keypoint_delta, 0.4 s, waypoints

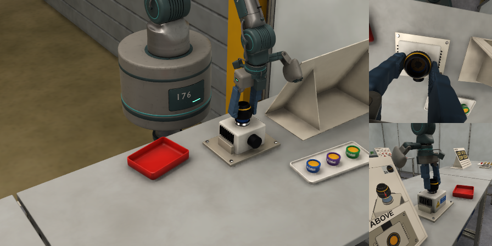R 192 958 1564, -3 100 9, 91 -1 41, 54. Base. Camera 1082, -1 54 84, 100 1 0

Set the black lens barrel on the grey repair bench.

R502495493505498519489497511 B500500500
